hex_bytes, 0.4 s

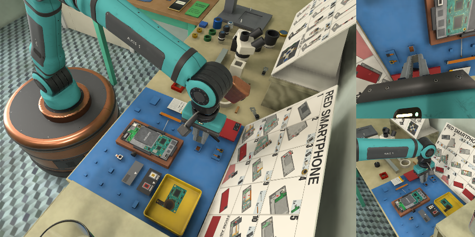R 78 605 388, 0 100 0, -89 0 46, 15. Camera 639, 2 80 61, 100 -2 0

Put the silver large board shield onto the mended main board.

9DDB0875E800800800E7C
